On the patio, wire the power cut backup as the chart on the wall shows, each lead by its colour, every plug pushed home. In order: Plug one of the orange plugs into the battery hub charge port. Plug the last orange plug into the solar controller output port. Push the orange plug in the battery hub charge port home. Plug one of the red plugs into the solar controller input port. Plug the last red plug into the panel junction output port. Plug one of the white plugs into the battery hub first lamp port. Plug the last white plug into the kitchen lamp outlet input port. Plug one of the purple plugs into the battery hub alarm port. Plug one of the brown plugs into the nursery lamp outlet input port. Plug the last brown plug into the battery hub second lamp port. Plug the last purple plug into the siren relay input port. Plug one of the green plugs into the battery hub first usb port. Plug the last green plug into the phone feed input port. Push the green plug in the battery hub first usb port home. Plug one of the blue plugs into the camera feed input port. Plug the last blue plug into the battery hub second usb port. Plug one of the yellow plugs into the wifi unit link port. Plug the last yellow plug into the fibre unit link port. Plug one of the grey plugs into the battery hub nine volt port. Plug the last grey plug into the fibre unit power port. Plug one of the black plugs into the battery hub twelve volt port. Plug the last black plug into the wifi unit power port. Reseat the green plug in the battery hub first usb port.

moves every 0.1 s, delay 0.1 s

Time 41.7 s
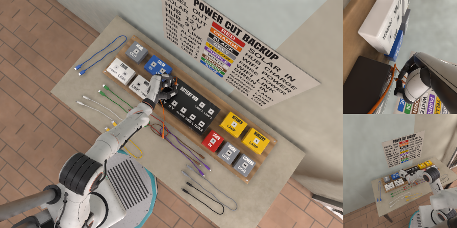C581 R502794339587541528470499595000t524552655i526577657m509564589r486561579l469559572e430680238

R500504500t501507497i501494497
R499506499
R499506499t501508496i501493496
Rt502509496i502492496
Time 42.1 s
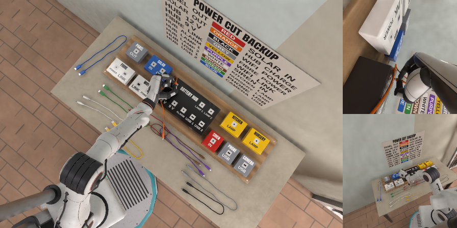C581 R502795339587541528470499595000t523552655i526577657m509564589r486561579l469559572e430680238

Rt502510495i502490495
R500505498t502511495i502489494
Rt503512494i502488493
Rt503513494
